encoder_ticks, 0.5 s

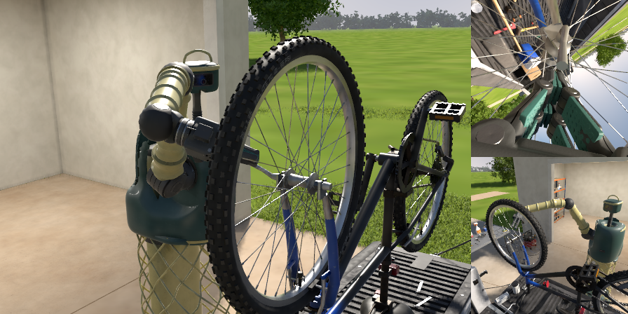R joints 151 17 -49 69 85 -73 -42, 823 -697 758, 88 36 -31, 0 66 76, 0. Torso joints 755. Camera 1442 -1568 1037, -59 77 -25, 80 60 -2
3770,2245,1485,2830,3016,1217,1566,0,755

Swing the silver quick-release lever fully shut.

3775,2236,1475,2847,3024,1210,1558,0,755
